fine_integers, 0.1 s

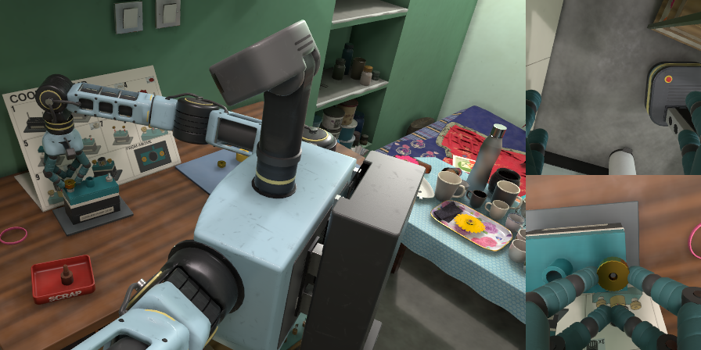R 625 -122 117, 0 -1 -100, 52 85 -1, 19, tips 18 -17 131, 19 18 130, -19 4 129, -19 -8 129. L 337 472 221, 0 0 -100, 0 -100 0, 112, tips 19 66 131, 19 -66 131, -19 -66 131, -19 66 131. Base. Camera -160 576 811, 32 -78 -55, -89 -44 11
62539,-12221,11715,8459,30217,-145,1886,1833,-1749,13058,1857,1756,13015,-1857,362,12903,-1857,-766,12915,33744,47176,22071,31390,-14,-19,11170,1858,6611,13104,1857,-6615,13101,-1857,-6615,13101,-1857,6615,13101,0,0,0

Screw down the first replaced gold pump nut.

62355,-12337,11752,9903,29788,-169,392,1863,-822,12697,1857,376,12489,-1857,-769,12294,-1857,420,12355,33735,47175,22070,31390,-14,-21,11170,1858,6612,13103,1857,-6616,13100,-1857,-6616,13100,-1857,6616,13100,8,5,3
